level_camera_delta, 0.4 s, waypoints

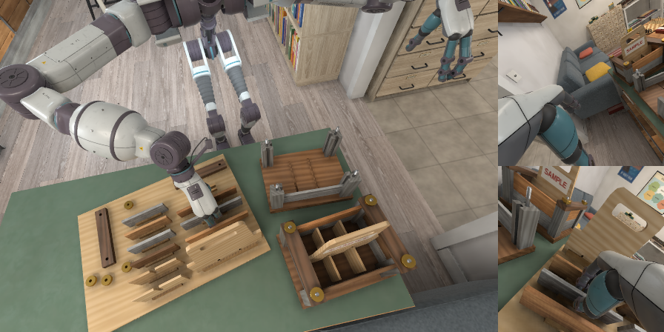R -174 729 258, 0 100 1, 43 1 -90, 6, tips 21 44 154, 34 71 155, 9 71 155. L 478 477 605, 1 100 0, -34 0 94, 119, tips 21 14 152, 30 -130 154, 6 -130 154. Camera 1523, -6 86 50, 100 7 0

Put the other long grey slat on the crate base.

R500487500500500500494t504532486i497485493m499485492 L500500500
